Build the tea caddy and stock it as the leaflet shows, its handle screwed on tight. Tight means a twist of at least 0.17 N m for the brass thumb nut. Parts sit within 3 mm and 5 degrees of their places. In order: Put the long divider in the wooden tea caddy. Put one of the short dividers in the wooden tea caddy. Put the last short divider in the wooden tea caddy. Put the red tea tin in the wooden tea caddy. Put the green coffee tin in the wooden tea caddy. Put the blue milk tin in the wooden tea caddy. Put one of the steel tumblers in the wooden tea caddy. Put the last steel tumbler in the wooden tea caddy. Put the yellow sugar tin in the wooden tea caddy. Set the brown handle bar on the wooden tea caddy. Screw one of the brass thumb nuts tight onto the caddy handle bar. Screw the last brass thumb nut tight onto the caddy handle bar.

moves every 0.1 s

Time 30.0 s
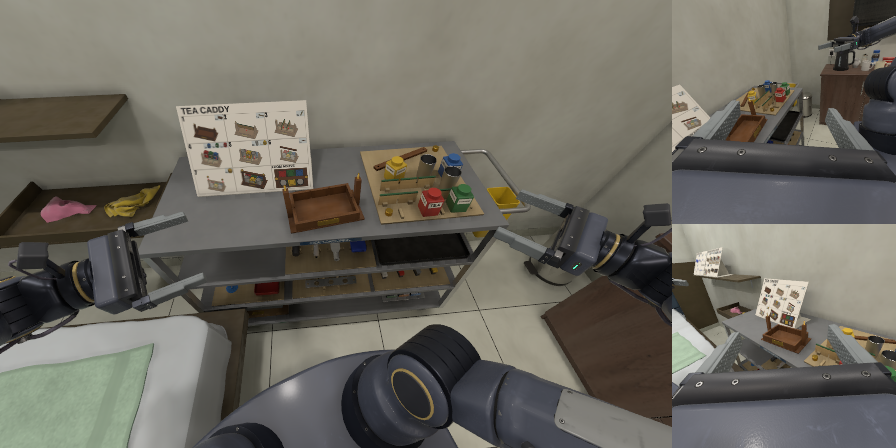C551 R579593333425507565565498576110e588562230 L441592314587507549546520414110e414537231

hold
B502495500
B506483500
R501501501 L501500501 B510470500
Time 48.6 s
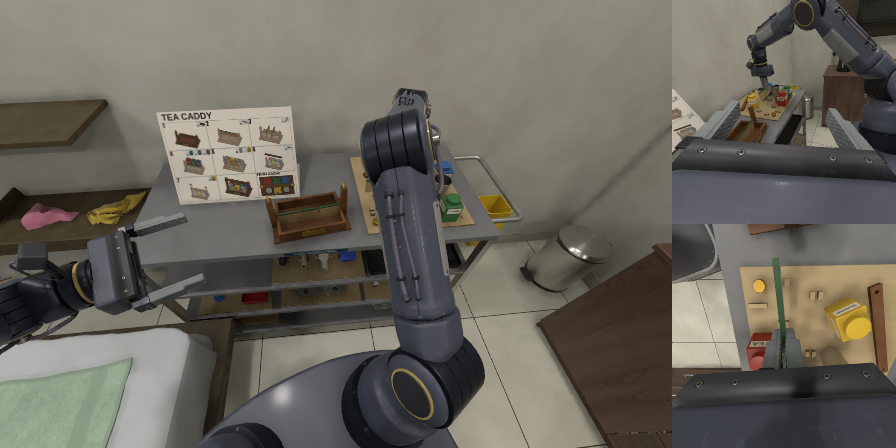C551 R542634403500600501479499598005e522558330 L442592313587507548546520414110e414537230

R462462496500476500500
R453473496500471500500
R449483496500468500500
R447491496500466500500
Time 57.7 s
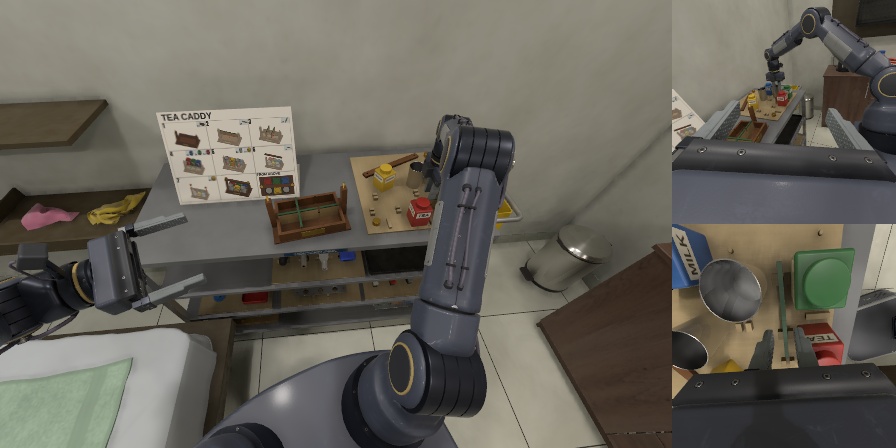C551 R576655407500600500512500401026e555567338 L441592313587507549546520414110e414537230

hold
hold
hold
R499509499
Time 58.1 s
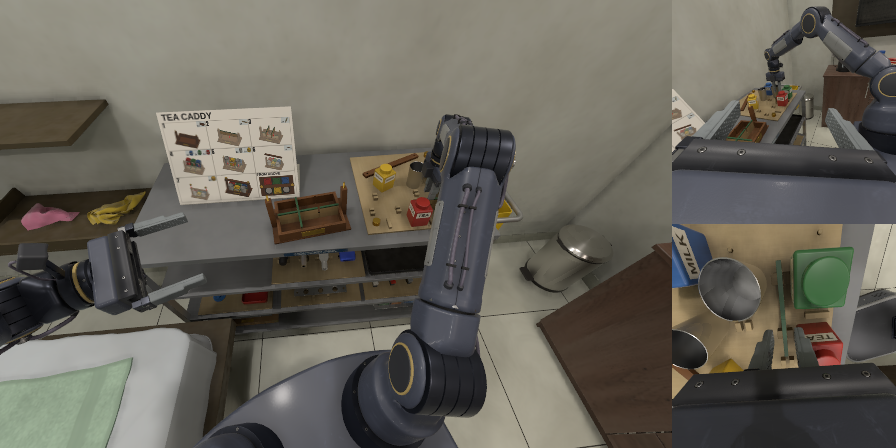C551 R576655407500600500512500401026e555567337 L441592313587507549546520414110e414537230

R499519499
R499521499
R500516498
R500508498
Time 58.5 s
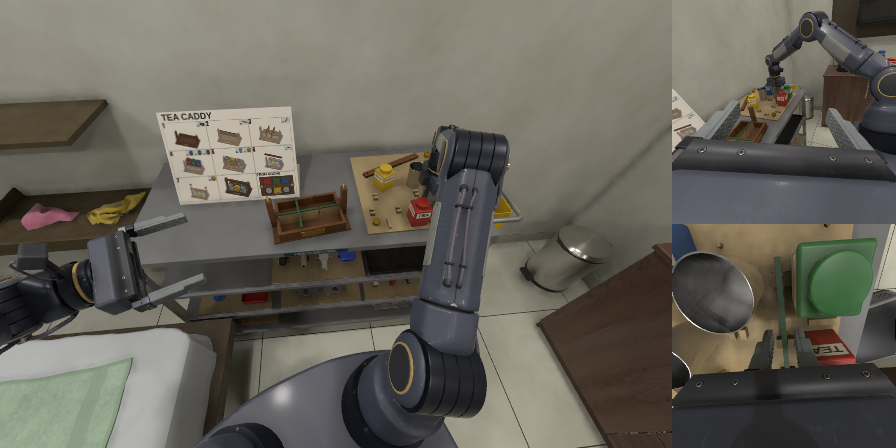C551 R576664407500600500512500401026e555570339 L441592313587507549546520414110e414537230

hold
R500499499
R500499499501500500474
hold
hold
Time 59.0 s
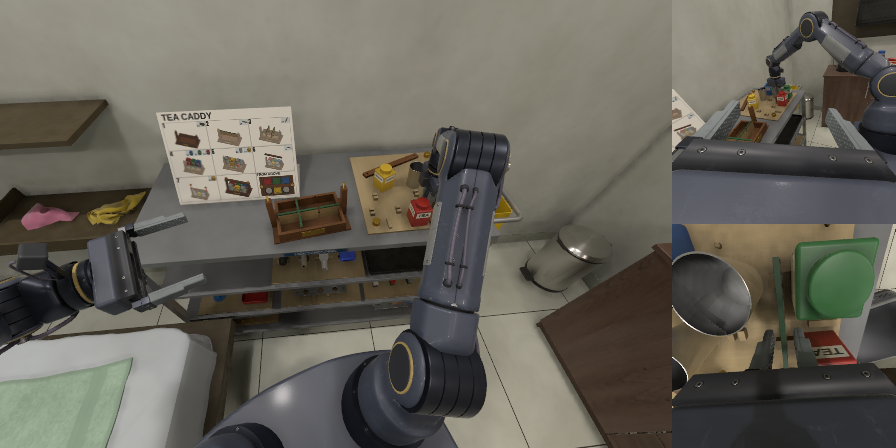C551 R576664407500600500512500401025e556570339 L441592313587507549546520414110e414537230

hold
hold
hold
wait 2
R500487499
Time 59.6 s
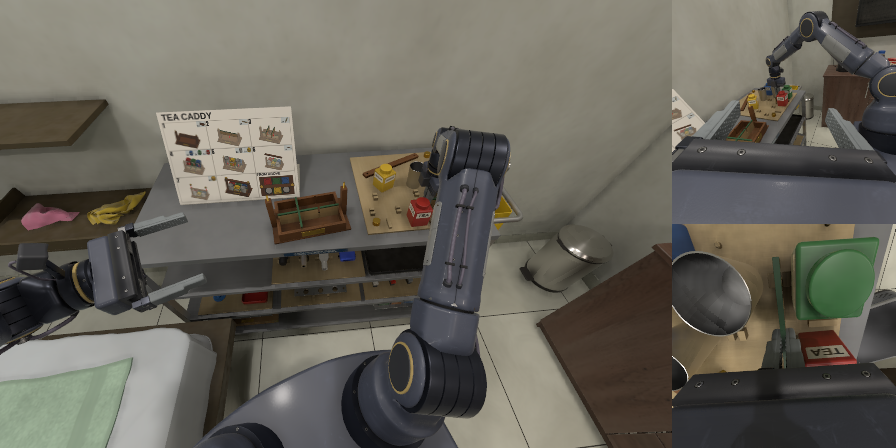C551 R576664407500600500512500401005e556570339 L441592313587507549546520414110e414537230

R499474499500501500500
R495461499500503500500
R490455499500504500500
R481454498500508500500
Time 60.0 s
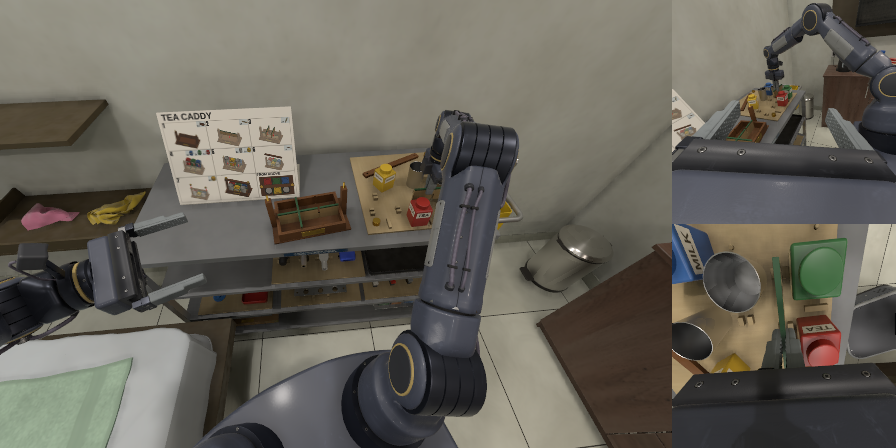C551 R573649407500600501508501400005e554564335 L441592313587507549546520414110e414537230

R472457497499513500500e482484490
R463463497499517500500
R456471496500520500500
R452481496500522500500
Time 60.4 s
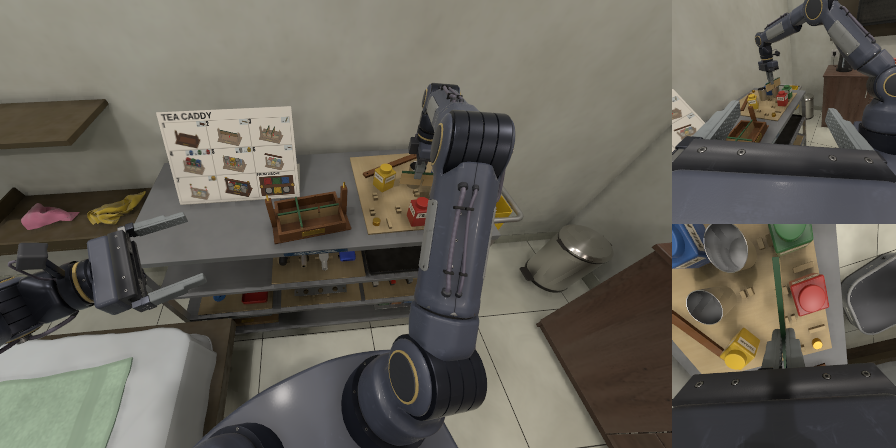C551 R559634406500600500485500401005e546557330 L441592313587507549546520414110e414537230

R450487496500522500500
R448490496500523500500
R449491496500523500500
R447491496499524501500
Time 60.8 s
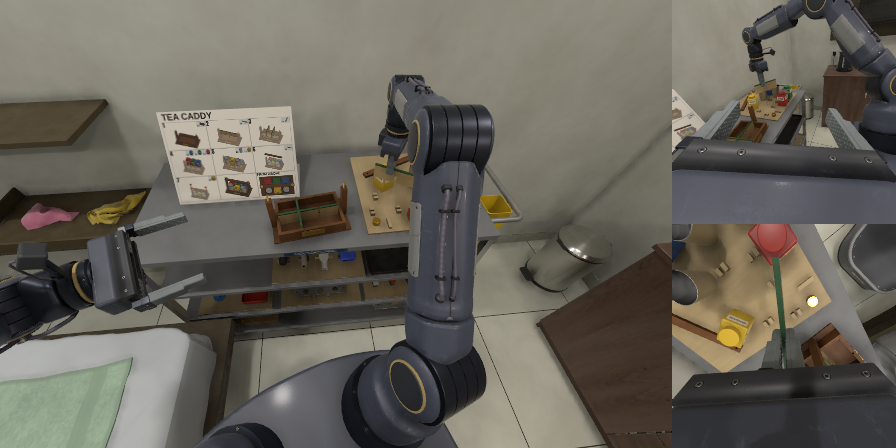C551 R537629405500600501452501412005e536553328 L442592313587507549546520414110e414537230

R449491496499524501500
R448491496500524500500e470501497
R449491496500524500500e469503497
R449492496500524500500
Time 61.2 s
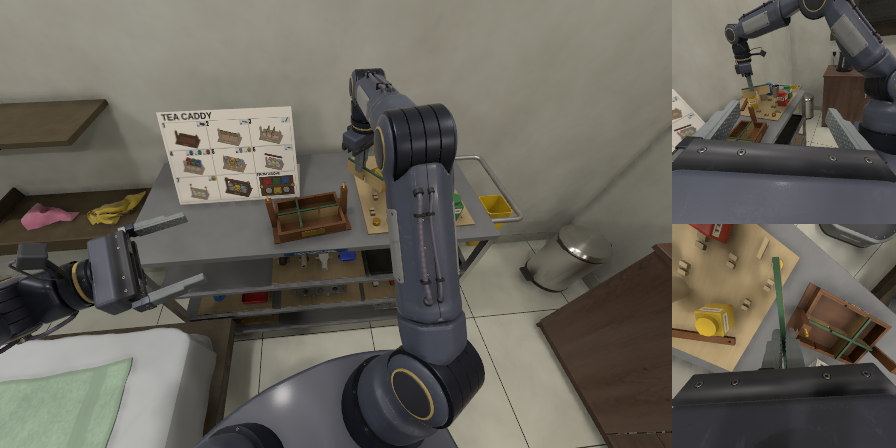C551 R515626404500600500425500434005e524554327 L442592313587507549546520414110e414537230

R449495496500524500500
R449503496500523500500
R453513496500522501500
R462528497500518501500
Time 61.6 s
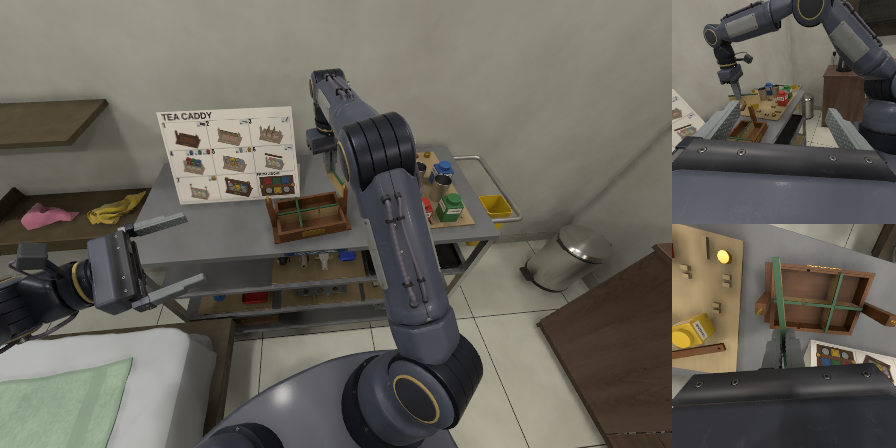C551 R493627402500600500407500463005e512558327 L442592313587507549546520414110e414537230

R472538498500513501500
R483543498500508500500
R492540498501504500500
R498533498
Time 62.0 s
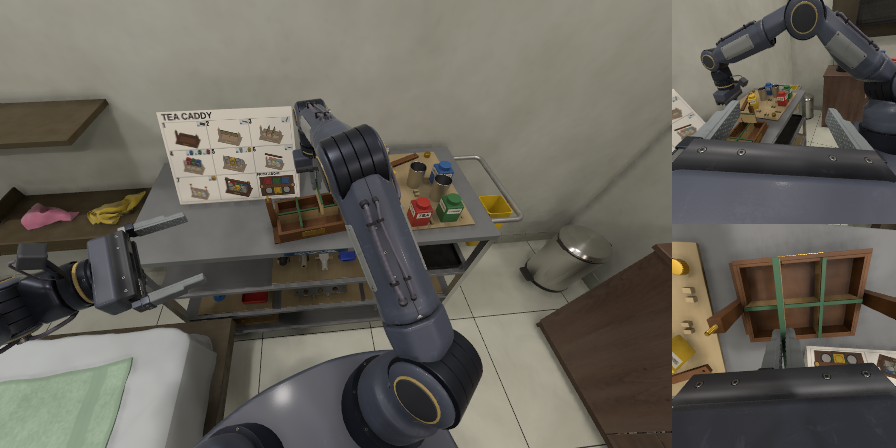C551 R485645402500600500403500476005e506564329 L442592313587507549546520414110e414537230

R501522499
R502511499
hold
hold
